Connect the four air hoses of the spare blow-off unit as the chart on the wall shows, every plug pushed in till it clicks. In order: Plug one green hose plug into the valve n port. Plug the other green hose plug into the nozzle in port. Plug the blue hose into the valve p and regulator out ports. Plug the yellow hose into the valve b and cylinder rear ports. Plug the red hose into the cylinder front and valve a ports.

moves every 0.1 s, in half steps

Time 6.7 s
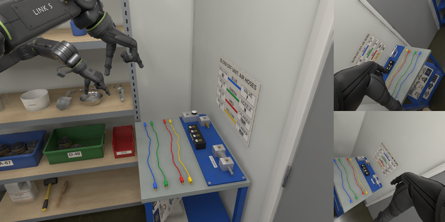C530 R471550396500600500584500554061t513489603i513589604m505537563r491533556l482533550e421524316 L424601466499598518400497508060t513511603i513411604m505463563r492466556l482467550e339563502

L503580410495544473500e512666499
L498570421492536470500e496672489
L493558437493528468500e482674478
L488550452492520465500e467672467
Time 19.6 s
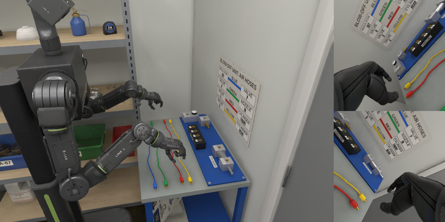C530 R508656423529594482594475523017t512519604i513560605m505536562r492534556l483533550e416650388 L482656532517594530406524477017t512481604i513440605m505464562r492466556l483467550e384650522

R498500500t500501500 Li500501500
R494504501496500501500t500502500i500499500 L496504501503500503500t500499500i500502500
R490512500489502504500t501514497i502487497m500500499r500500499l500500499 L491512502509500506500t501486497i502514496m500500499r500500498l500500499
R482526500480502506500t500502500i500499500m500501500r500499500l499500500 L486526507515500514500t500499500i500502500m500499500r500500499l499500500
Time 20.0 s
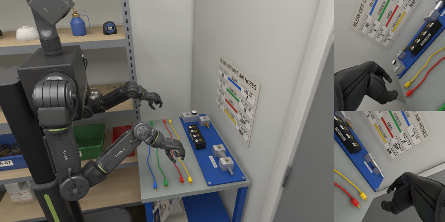C530 R508658423528594478595477523006t513526603i514553604m505536562r492534555l482533549e416650388 L481658533515594532405523478006t513475603i514448604m505464562r492466555l482467550e384650522

R475538501471504510500t501509498i501491498m500500499r500500499 L483540513522500519500t501491498i501509498m500500499e498502489
R469550503464506512500t500495501i499504501m500500501r500500501l500500501 L480550516529500527500t502479492i503520491m500500498r500499498l500499498e497504475
R467556503460506515500 L476556515532500530500t500503501i499496501m500500501r500500501l501500500e497504475
R463560502456506515500e485506538 L474560517534500530500m500500501
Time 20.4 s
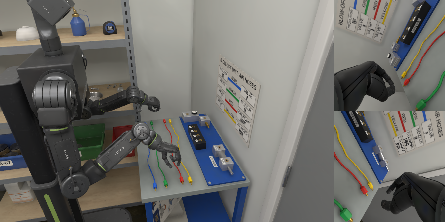C530 R503665423521589460596488524010t513523604i513556605m505537563r492534556l482533550e415650390 L478665536502589546403512481000t513470602i514452603m505463562r492466555l482467549e383650520

R463560502455506517500e476508554 L474562517536500531500l500500501
R461562501455506517500r500500499e469508565 L473562519536500531500
R462560504456506515500e469504567 L473562519534500530500
R467558503460506514500e469502563 L476558515529500527500
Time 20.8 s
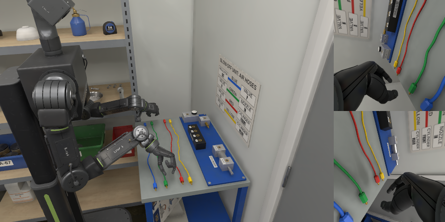C530 R497675422513578439598501522012t513522604i513557605m505537563r492534555l482533550e410651399 L474675539488578562402499482012t513478604i513444605m505463562r492466556l482467550e383650520

R473552502469504511500e473500555 L481552512523500524500
R481542502480504508500e481498541 L488540506517500516500
R488530499489502504500 L493530503
hold
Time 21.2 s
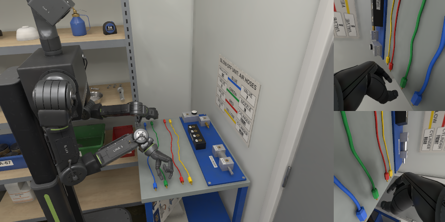C530 R494681422508571430598508519012t513522604i513557605m505537563r492534555l482533550e407651406 L472681541481571568402492481012t513478604i513444605m505463562r492466556l482467550e384650520

R496508499
hold
L498500500
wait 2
R498508500 L496508499500502500500
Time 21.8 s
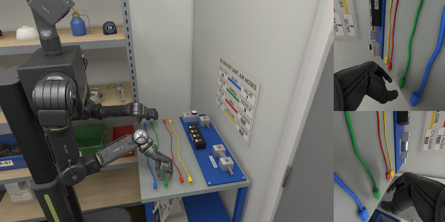C530 R494682422508571430598508519012t513522604i513557605m505537563r492534555l482533550e406651406 L472682541481570568402492481012t513478604i513444605m505463562r492466556l482467550e384650520

R498518500 L497518497
R498528500498500500500 L497528497
R498532500 L497532497500502500500
R498530500 L497530497
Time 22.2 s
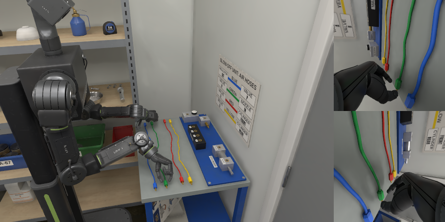C530 R494686423508570429598508519012t513522604i513557605m505537563r492534555l482533550e406651406 L471686540482570569402492482012t513478604i513444605m505463562r492466556l482467550e383650519

R498526500t500502500i500499500 L498524498t500497500i500503500
R498518500t500504500i500497500 L498518498t500495500i500505500
R498510500t500504500 Li500505500
Rt500504500i500497500 Lt500496500i501505500
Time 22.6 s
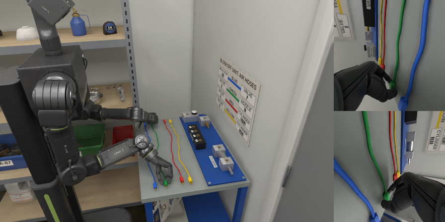C530 R494689423508570429598508519008t513525604i513555605m505537563r492534555l482533550e407651406 L471689540482570569402492483006t513475604i513447606m505463562r492466556l482467550e383650519

Rt499504500i500497500 L498502500t500501500i501506500
Ri500496500 Lt500497499i501505498
Rt500504500i501495500 Lt501488496i502513495m500500498r500500498l501500499
Rt501503499i501496499m500500499 Lt502480493i504519492m500500497l501500498
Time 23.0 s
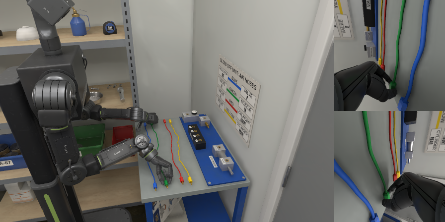C530 R494689423509570429598507519005t512528605i513554606m505537563r492534555l482533550e407651406 L471689540482570569402492483005t513474604i513450605m505463562r492466555l482467549e383650519

Rt502512496i502488496m500500498r500500498l500500498 Lt503478492i504520491r500500497
Rt502519492i503480492m500500497l501500498 Lm500500497l500500498
Rt502520491i504479491r500500497l501500498 Li501520491r500500498l500500498
Rt502520492m500500497l501500498 Lt503482493i503516493m500500497r500500498
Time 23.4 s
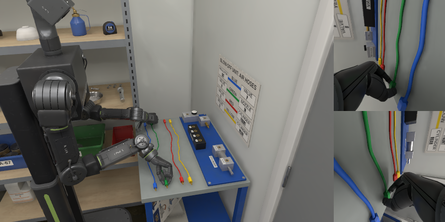C530 R494689423509570429598507519002t513530604i513552605m505537561r492534554l482533549e407651406 L471689540482570569402492483003t512473604i513451605m505463558r492467553l482467547e383650519

Rr500500498 Lt503479492i503519492r500500498l500500498
R498502500506500501500m500500497r500500498l500500498 L498500500494500499500m500500497r500500498
R498500502512500503500r500500498l500500498 L498498500489498495500r500500498l500499498
R498496502522502503500 L498498500477498491500i500519491m500500498r500500498
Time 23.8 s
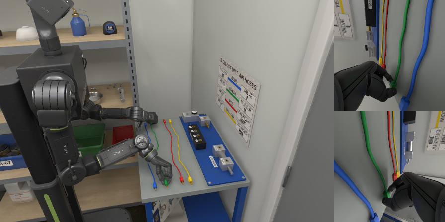C530 R494689423508572431598507519001t513530604i514552605m505537557r492533551l482533546e406651406 L471688540483572567402493482002t512473604i518452605m505463555r492467550l482466545e383650519

R498492502530502503500m500500498r500500498l500501498 L496494499471496485500t504479491m500499498r500499498l500499498
R497486503539504501500 L498488502464494479500
R497480505543506499500 L498478502461492475500t505481493i500515493l500499499
R496472507546508498500t502513495i501486495m500500498r500501499l500501499 L498472502461490473500t504488497i499509497m500500499r500499499
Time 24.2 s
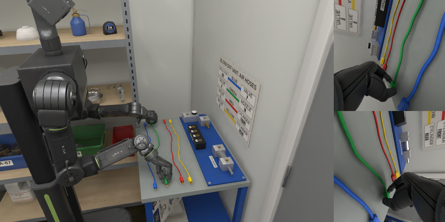C530 R494688424506583445598505519001t513530604i515552605m505537555r492533549l482534544e404651405 L471688540489584553402499480003t513473604i514451605m505462553r492466548l482465543e379650520

R500468510546510496500t501507498i499492498l500501499 L498468502461488473500t503491497i500507498
R506464512546512496500m500501498r500501499 L506466501463486471500
R515464516544512496500l500501499e508502494 L516464502463484471500t500491497r499499499
R526464520544514496500t501509497r499501499e526504485 L530464503466482470500i501509497
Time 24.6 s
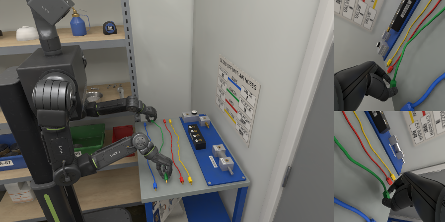C530 R495683426505594467599499513003t513529604i513552605m505538553r492535548l482535543e403651405 L473683540500594534404510472003t516472604i513450605m505462552r492465547l482465543e376649520

R538462523544514494500e535504491 L542464505466480470500e521504497
R548462525544516494500e539504509 L554464508468480470500e532502511
R553460530543518493500t501510497i502490497r500501499e547502511 L560462507468478470500t499492498r500499500e542502516
R558458536542520495500e559502501 L564462508467476472500e548502513
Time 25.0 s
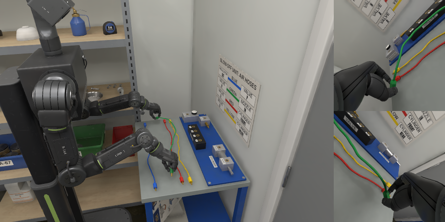C530 R502677431506599490600494504003t514529604i513552605m505538553r491535547l482535543e409651405 L481678540512598518411519459004t516473604i513450605m505462552r491464547l482465543e380650521

R558456542542520495500e568500489 L566460507467474472500e552500514
R556456550542520495500t500512496i501488496e572496488 L567460505469472475500t498491497e555498512
R555454557542522495500t500514495i502486495e574494492 L567458503469470475500t499490497i502510497e559496513
R552456569540524497500t501516494i503484494e574492500 L570458499468468476500t499488496i502512496e564496506
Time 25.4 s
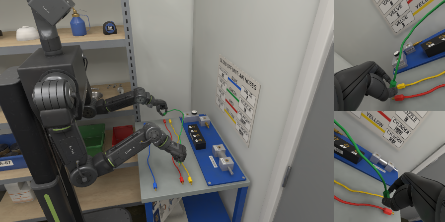C530 R511671440508599511599493491003t514530604i513552605m505538553r491536547l482535543e420651404 L492672541525597503421522443004t514473604i513450605m505462552r491464547l482465543e388649523

R550458579539524499500t501518493i503482493e574488508 L574460498470468479500t500486495i503515494e572494510
R547464591539524499500t501520492i503480492e575486513 L584462499470466479500t500484494i503517493e583488513
R545470600540524497500t501521491i503479491e572482518 L597466497472466479500t500482493i503518492e593480517
R543476608538524496500e559482540 L610470496472466479500t501479492i503520491e604472521
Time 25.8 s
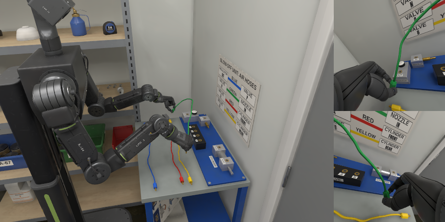C530 R519665454512595530597496477002t514530604i515551605m505538553r491536547l482535543e431649406 L506666541536593493436520426003t514472604i514451605m505462552r491464547l482465543e401648525

R540484614536524494500e550482552 L616476495471464481500t501480492e610466514
R538490621535524491500e552478551 L616482495472464479500e609462506
R536498623533522489500t508519492i496480490e558474542 L610488492474464478500e603458499
R534502622533520489500t511518492i496480490e563468537 L603494488475464476500e595456497
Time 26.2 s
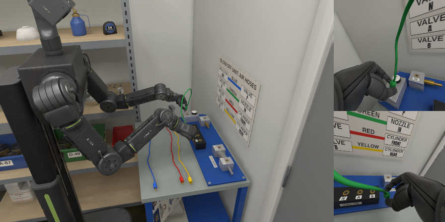C530 R526663473520587546593498463000t507533603i520549605m505538553r491536547l482535543e440646413 L525663540548587488453513413003t514472604i513451605m505462552r491464547l482465543e417643527

R530506622531518489500t513518492e565464537 L598500485475466476500e590454494
R527510619530516486500t513520491i500481491e565460541 L594506484475466474500e589450489
R524512612528516486500t509522491i502482492e564456545 L590510483477466474500e585450476
R520514593523512489500t503522491e554458541 L579512485479472477500
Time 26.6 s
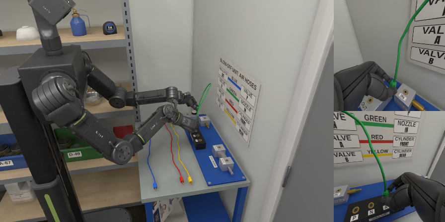C530 R531664493530577556589499454002t518529604i517550605m505538553r491536547l482535543e450640420 L541664538562578487472506404003t514472604i513451605m505462552r491464547l482465543e431635525

R515514569518508492500t500522491i499481491e543464536 L563514485484478482500
R507510541e530474521 L540512486489486487500
R502508519e521482509 L521510490
R499502506502500498500i498480491e514490503
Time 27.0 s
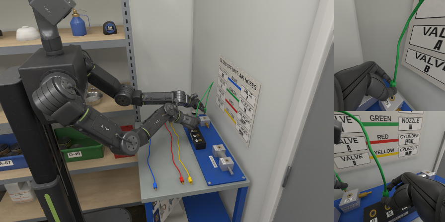C530 R533666502535571561587500451002t516530604i520550605m505538553r491536547l482535543e455635424 L550666537569571488482500402003t514472604i513451605m505462552r491464547l482465543e439630521

Rt502516494i496486494e508494502 Lt500486495i503514494
Rt502510497i496492497 Lt499492497i502508497
Ri500493498
Rt500510497 Li500509497
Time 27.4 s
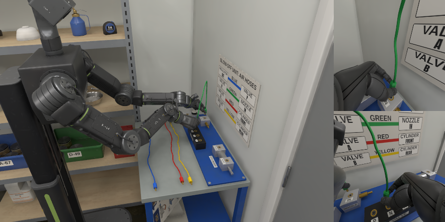C530 R533666503535571561587500451002t517529604i513551605m505538553r491536547l482535543e456635424 L550666536570571488483500402003t513473604i514450605m505462552r491464547l482465543e440630520

Rt499510497
hold
hold
Rt498509497i501491497
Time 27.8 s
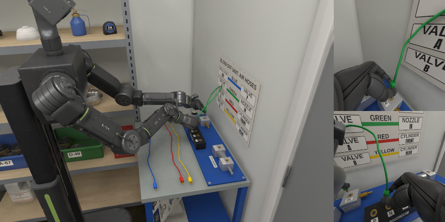C530 R533666502535571561587500451002t517530604i513552605m505538553r491536547l482535543e456635424 L550666536570571488483500402004t513473604i513450605m505462552r491464547l482465543e440630520

hold
L497496497
hold
hold
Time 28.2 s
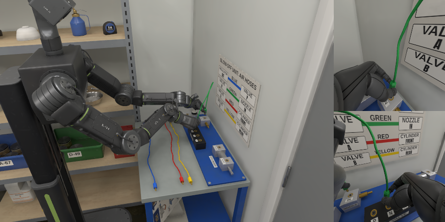C530 R533667502535571561587500451002t516530604i513552605m505538553r491536547l482535543e456635424 L550666536570571488482500402004t513473604i513450605m505462552r491464547l482465543e440630520

hold
R498500498 L498500500
R499506496t498508497i502490497 L498508500
R499514494e509494496 L500516500
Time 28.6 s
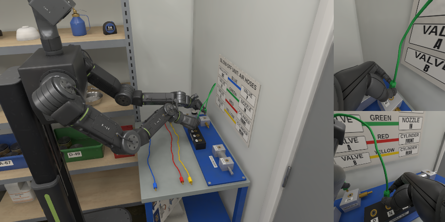C530 R533667502535571561587500451002t515530604i513552605m505538553r491536547l482535543e456635424 L550667536570571488483500402004t513473604i513450605m505462552r491464547l482465543e440630520

R499520494e513492495 L500520498
R501522494e515490495 L498522498
R501520496e515490497 L498518500
R498514498e513490499 L498514500
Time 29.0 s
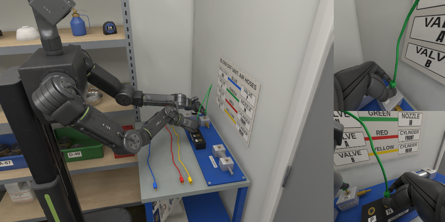C530 R534670502535571561587500451003t514530604i513552605m505538553r491536547l482535543e457634423 L551670536570571488482500402004t513473604i513450605m505462552r491464547l482465543e441629519

R498510498e513490499 L498510500
R498510500e512492501 L496508499
R498508498e510494502 L496508499
R498506500e505496503 L496506499
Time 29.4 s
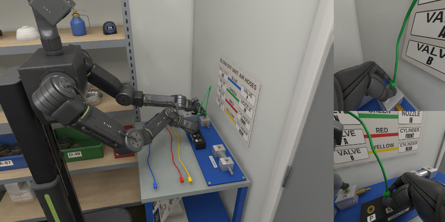C530 R534672502535571561587500451002t514530604i513552605m505538553r491536547l482535543e459633422 L551672536570571488482500402004t513473604i513450605m505462552r491464547l482465543e441629519

Re503496505
Rt500510497i501489496
Rt500512496i501487495
Rt500514495i502485494
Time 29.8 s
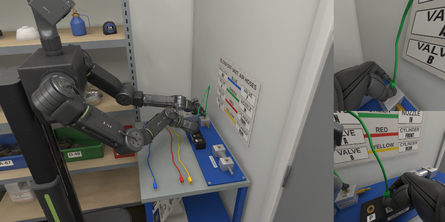C530 R534672502535571561587500451002t514530604i513551605m505538553r491536547l482535543e459633422 L550673536570571488482500402003t513472604i513450605m505462552r491464547l482465543e441629519

Rt501517494i503483494
Rt501519493i503482493
Rt502521491i504480491 Lt502489497i502511496
Rt501520491i504479491 Lt501492498i501509497
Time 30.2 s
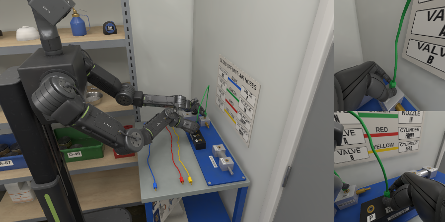C530 R534672502535571561587500451001t514530604i513551605m505538553r491536547l482535543e459633422 L550673536570571488482500402003t513472604i513450605m505462552r491464547l482465543e441629519

hold
R498502500t502526487i505473486 L498500498t501488497i502512496
R496504501t502528486i506471485 L497502497t501487496i502513495
R496506501t502528485 L497504497t501486495i503515494
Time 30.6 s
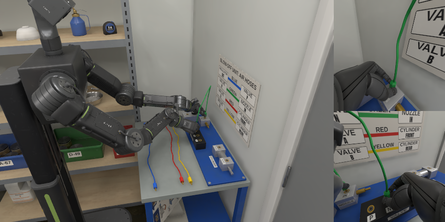C530 R534673502535571561587500451001t514531604i514551605m505538553r491536547l482535543e459633422 L550673536570571488482500402003t514472604i513450605m505462552r491464547l482465543e441629519

R495510503i505471484 L497508497t501483493i503518492
R497514503e507492506 L498512498t502479492i504521491
R497516503e511490505 L498514498t502477490i505523489
R498516502e512490503 L498514498t502474488i505526487
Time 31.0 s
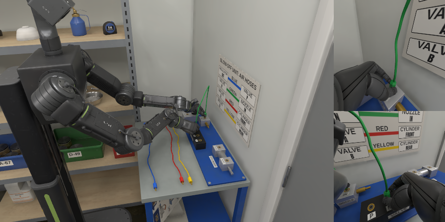C530 R533674502535571561587500451001t513531604i514552605m505538553r491536547l482535543e460632423 L550674536570571488483501402002t514472604i513451605m505462552r491464547l482465543e442628518

L498512498t502472486i506528485
Rt501517493i502481492 Lt501482493i503518492
R498504500t500503499i500497499 L498502498t500497499i500503499
R498500500t500499500i501501500 L500496498t499501500i498499500
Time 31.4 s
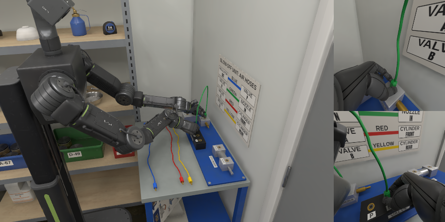C530 R533674502535571561587499451001t514531604i513552605m505538553r491536547l482535543e461631423 L550675536570571488482500402002t515471604i518450605m505462552r491464547l482465543e442628518

R498498502t499498500i501501500 L500492500t499502500
R500488500i501501500 L498486500t500502500i499499499
R498476498t500498500i501502500 L496476499t500503500i499498500
R499464496t499498501i499500500m500499510r500498509l501497508 L497466497t500498500i499502500
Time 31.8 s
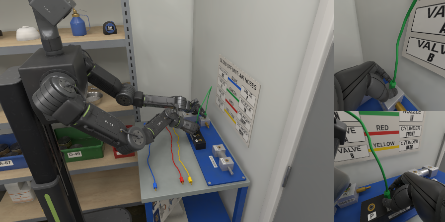C530 R534673503535571561587500451005t513529604i514555605m505538553r491536547l482535543e461631422 L550673536569571488482500402007t514475604i513447605m505462552r491464547l482465543e441629519

R499462496t500507498i500491497m500499509r500498508l501498507 L496462499t499495499i500505499m500501510r500503508l501502507
R498464498500502500500t502519493i502481493m500500504r500499504l500499503 L496466499t500483495i503517494m500501508r500502506l501502506
R500474498t500499500i499501500m500500502r500500502l500500502 L498474500t502475489i505525488m500500503r500501503l500501502
Rt500501500i499500500m500500501r500500501l500500501 L498482500t502484493i503515493m500500497r500500498l500500498
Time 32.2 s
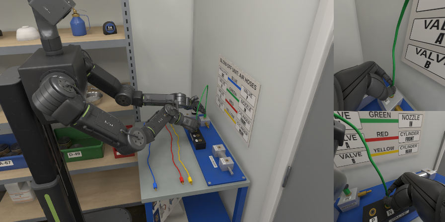C530 R534668502535571561587500450000t513533603i514549604m505537560r492534554l482533548e462631421 L550669536569571488483500402000t513468603i514454604m505463559r491466553l482467548e440630519

Rm499500500r500501500l501500500 L498488498t501489496i502510496r500500498
R497498497t500504499i500496499m500500498r500500499l500500498 L497494497m500500497r500500498l501499498
R497502497t499496502i499505502m500500501r500500501l500500501 L497502497t499495499i499505499r500500498
R498506498t500499502i500501502 L498506500t499497499i499503499m500499499r500499499l500499499
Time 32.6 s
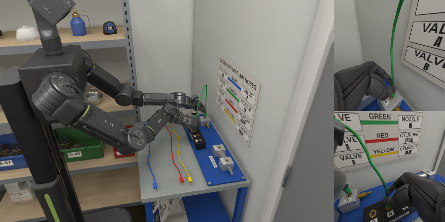C530 R534667502535571561586500450000t513533603i513549604m505537560r492534554l482533548e462631421 L550667536570571488483500402000t514468603i515453604m505463555r492466550l482466545e440630519

R500512498i500499501 L498512500m500500501
R500516498t500505500i501495500 L500518502t500496499i500504499r500499501l500500501
R502520498t500506500i501494500 L500524502m500500502r500500501l500501501
R502518498t500508497i501492497 L500526500m500500502r500500501l500501502
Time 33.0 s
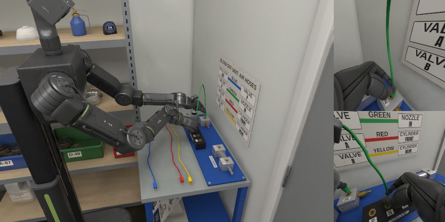C530 R534669502536571561587500450000t514533605i514550606m505537562r492534555l482533550e461631422 L550668537570570488482501402000t514468603i514452604m506463556r492465550l482466545e441629519

Rt499511496i501489496m500500499r500500499l500500499 Lr500500501
R502500498m500500498r500500498l500500498 L502500498500500500500r500500501
Rt499511497 Lm500500501
Rm500500498 Lr500500501
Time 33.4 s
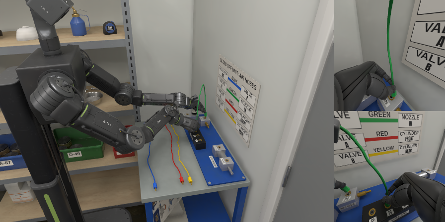C530 R534669502535571561587500450000t514533605i513549605m505537561r492534554l482533549e461631422 L550668537571570488482501402000t515467603i514452605m506463558r492465551l482466547e441629519

L500500498500500502500
hold
R498506498 L495510495
R500518498 L497530495500500502500
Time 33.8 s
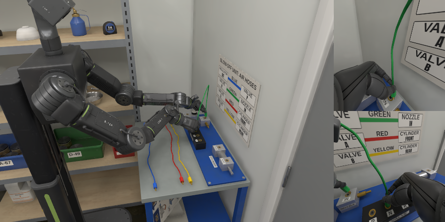C530 R534669502535571561586500450000t515533606i513549605m505537559r492534553l482533548e461631422 L551668537570570488482501402000t515467603i513452605m506463558r492465552l482466547e441629519

R502526498500500498500 L499542496499500504500m500500501
R505528497 L498544498
R507528495 L504536501
R503524497500500502500 L504512501t499497499i500504498
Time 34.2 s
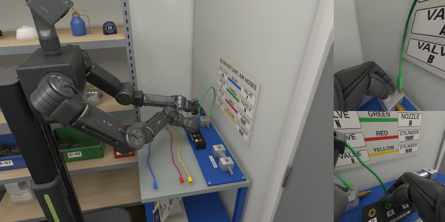C530 R535670502536570562587499450000t518532606i513548605m505537559r492534553l482533548e461631422 L551673536569571488482500402000t514466603i514455604m506463559r492465552l482466547e442628518

Rt496514495i502490497r500500499l501500499 L502504500t499504502i500497502m500500503r500501504l501501503
Rt496515495i502489497m500500499 Lt499501502i500500502
Rt495516494i501487496r500500498
Rt495517494i501486495m500500499l500501499 Lt499496501i500505500l500500501
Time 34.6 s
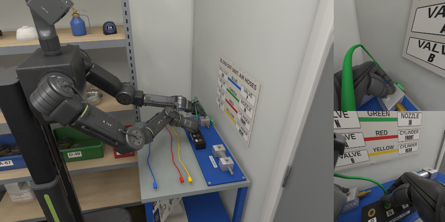C530 R535670502536569562587499450000t519532606i514548606m505537559r492534552l482533548e461631422 L551674536569571488482500402000t513468604i514454606m506463562r492466556l482468550e443627518

R502502500500500500500t495519493i502485494m500500499r500501499 Lt500496500
Rt496520492i503484494m500500499 Lt502485494i503517493m500500499r500500498l500499499
Rt496521491i503483493m500500499r500501499l500500499 Lt502479491i504520491m500500497l500500498
Rt497522491i502482493m500500499 Lt503473486i505526485r500500497
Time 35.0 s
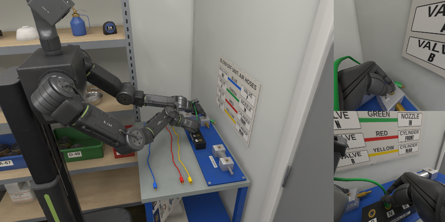C530 R535670502536569562587499450000t518532606i515547606m505537558r492535551l482534546e461632422 L551674536569571488482500402000t512465605i514458605m506463561r492466554l482467549e443627518

Rt497524491i502482492m500500499 Lt504471483i506528482m500500497l501500498
R500506500t497525490i502481491m500500499r500500499l500500499 Lt504481491i504518491m500500497r500500498l501499498
R502516500497500503500t498526489i502480490m500500499 L500498502t506487494i503511494r500500498
R502528500497502505500t498527488i503478489 L500498502500500498500t505503501i500494503m500500498r500500498l500500498
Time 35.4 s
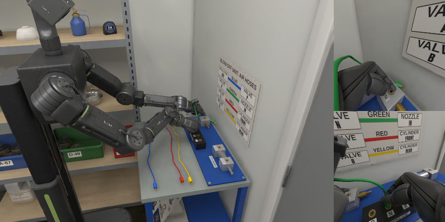C530 R535670502536569562587499451000t518532606i514546606m505537556r492535550l482534545e461631422 L551674537569571488482500402000t508455600i516470600m506463558r492466552l483466547e443627518

R502530500t498528487i504477488m500500499r500500499 Lt504507503i499490504m500500498r500500498l500500498
Rt498529486i504476488 L502500500t504506503i500491503m500500498r500500498
Rt498530485i504475487m500500499l500501499 Lr500499499l500499499
Rt498531485i505474486r500501499 Lt503504502l500499500
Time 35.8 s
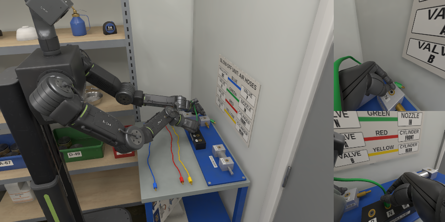C530 R535670502536570562587500450000t519532606i515546606m505537555r492535549l482534545e461631423 L551673536570571488482501402000t508458601i516466601m506463556r492466550l482466545e443627518

Rt497532484i504473485m500501499 Lm500500501l500500501
Rt498533483i505472484 Li501494503r500500501
Rt498534482m500500499r500500499l500500499
Rt498535481i505471482m500500499
Rt499536480i506470481 L503504503m500501501
L507506506t502504502
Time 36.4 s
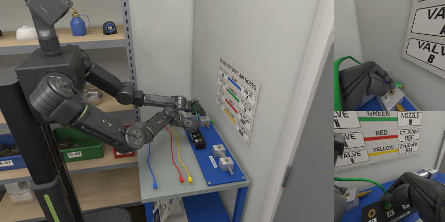C530 R535670502536570562587499450000t520534605i515545605m505538554r492536548l481535543e461631423 L551673537570571488482501402000t508458601i517465602m506463557r492466550l482466546e443627518

Rt497531484i504475486m500500499
Rt495524489i503481491 L505504503i501496502
Rt494518493i502486495m500500501r500500501l501500501
Rt493512496i501492497m500499503r500500502l501499502 Li501496502
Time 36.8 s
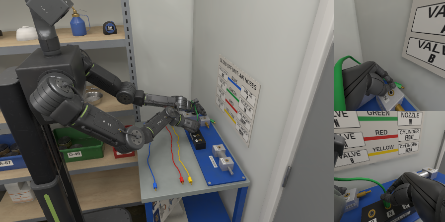C530 R535671502536570562587500450000t521535605i515546605m506538553r492536548l482535544e461631423 L551674537570571488482501402000t508459602i517464602m506463557r492466550l482466546e444626518

R500526500t493510497i500493498m500499504r500499503
hold
Rt493510497m500500502l500500501
R500524500t493507498i500494498m500500502r500500502l500500501
R500520500t491498499i499502499m500500503l500500501
